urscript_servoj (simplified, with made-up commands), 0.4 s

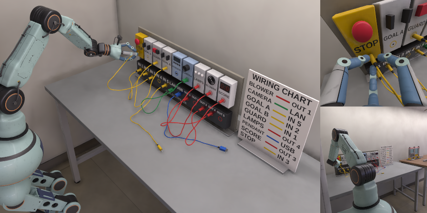R joints -23 33 99 54 -45 96, 684 146 187, 92 -22 -31, -38 -68 -63, 23, tips 0 -19 145, 18 8 145, -18 9 145. Torso joints 230. Base. Camera -138 -1333 1044, 45 67 -59, 83 -56 -1
servoj([-0.3987, 0.5715, 1.7200, 0.9487, -0.7886, 1.6675])
rq_move(213)
set_thumb([0.000, -0.019, 0.145])
set_index([0.018, 0.008, 0.145])
set_middle([-0.018, 0.009, 0.145])
set_torso([0.230])
set_base([0.000, 0.000, 0.0000])

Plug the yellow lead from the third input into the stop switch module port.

servoj([-0.3392, 0.5788, 1.8506, 0.5427, -0.9187, 2.0091])
rq_move(203)
set_thumb([0.000, -0.023, 0.146])
set_index([0.020, 0.012, 0.147])
set_middle([-0.020, 0.011, 0.146])
set_base([0.000, 0.000, 0.0001])
